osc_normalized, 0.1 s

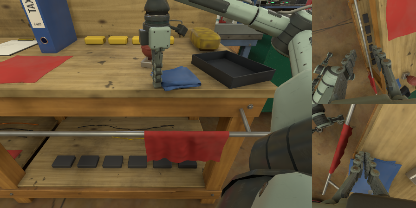R 447 -380 880, 0 0 -100, 86 -51 0, 3. L 651 103 1047, 25 -24 -94, 66 -67 35, 44. Camera 130 -62 1107, 58 -58 -57, -70 -71 0

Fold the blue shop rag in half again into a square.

[0.000, 0.000, 0.010, 0.000, 0.000, 0.000, 0.93, 0.000, 0.000, 0.000, 0.000, 0.000, 0.000, 0.24]
